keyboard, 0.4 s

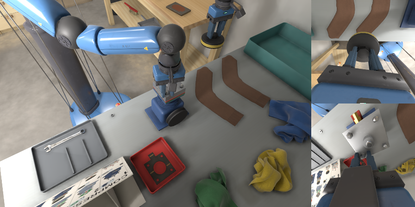R 42 513 406, 0 100 0, 97 0 22, 23. L 264 482 716, 0 100 0, -93 0 -37, 36. Base. Camera 1589, 0 82 57, 100 0 0

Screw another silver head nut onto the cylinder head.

R> q17 x23 L> x36
